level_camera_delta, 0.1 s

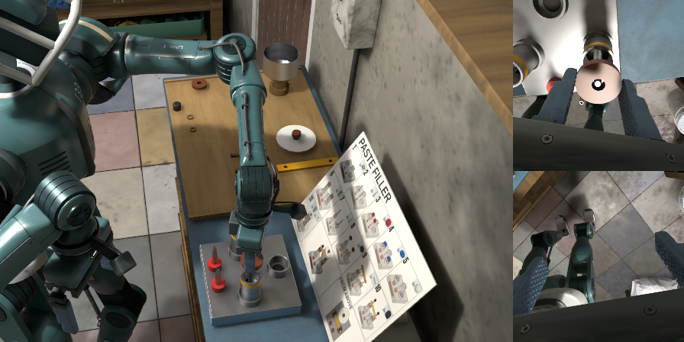R -227 838 567, 0 100 0, -30 0 -95, 110. L 24 1044 800, 0 100 0, -16 0 -99, 44. Base. Camera 1227, 2 71 71, 100 -3 0

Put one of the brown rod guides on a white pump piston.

L500506500500500500490
